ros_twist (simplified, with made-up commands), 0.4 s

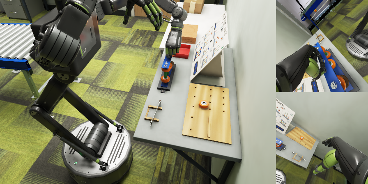R 404 -134 1283, 0 0 -100, 100 0 0, 96, tips 15 -12 123, 21 106 124, 4 106 125, -13 107 122, -28 104 102. L 462 207 945, 0 1 -100, 9 100 1, 1, tips 18 -34 106, 18 -57 107, 7 -44 64, -10 -41 57, -22 -41 52. Base. Camera 595 -816 1599, -22 71 -67, 96 27 -3

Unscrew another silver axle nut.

right_twist: {linear: {x: 0.001, y: 0.000, z: 0.000}, angular: {x: 0.00, y: 0.00, z: 0.00}}
right_gripper: {position: 0.096}
right_thumb: {thumb_x: 0.000, thumb_y: 0.000, thumb_z: 0.000}
right_index: {index_x: 0.000, index_y: 0.000, index_z: 0.000}
right_middle: {middle_x: 0.000, middle_y: 0.000, middle_z: 0.000}
right_ring: {ring_x: 0.000, ring_y: 0.000, ring_z: 0.000}
right_little: {little_x: 0.000, little_y: 0.000, little_z: 0.000}
left_twist: {linear: {x: 0.002, y: 0.005, z: 0.001}, angular: {x: -0.01, y: 0.00, z: 1.50}}
left_gripper: {position: 0.000}
left_thumb: {thumb_x: 0.001, thumb_y: 0.003, thumb_z: 0.003}
left_index: {index_x: 0.000, index_y: -0.004, index_z: 0.002}
left_middle: {middle_x: 0.000, middle_y: 0.000, middle_z: 0.000}
left_ring: {ring_x: 0.002, ring_y: -0.004, ring_z: 0.000}
left_little: {little_x: -0.001, little_y: -0.003, little_z: -0.002}
cmd_vel: {linear: {x: 0.000, y: 0.000}, angular: {z: 0.000}}
